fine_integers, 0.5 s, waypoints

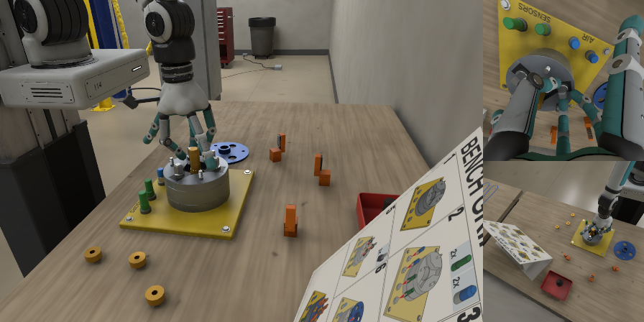R 385 -102 96, 4 -1 -100, 54 84 2, 25, tips 0 -20 146, 109 -35 133, 12 16 147, -12 16 146, -113 -36 129. Base. Camera 626 -697 392, -19 87 -46, 98 20 -4
38534,-10209,9638,8684,29750,64,2455,0,-2027,14623,10864,-3502,13309,1158,1633,14674,-1234,1642,14646,-11274,-3640,12922,0,0,0

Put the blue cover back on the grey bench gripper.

38666,-9440,13271,8556,29791,63,4312,0,-2955,14623,11224,-3609,12949,1736,2368,14667,-1735,2379,14642,-11225,-3631,12963,1,1,0
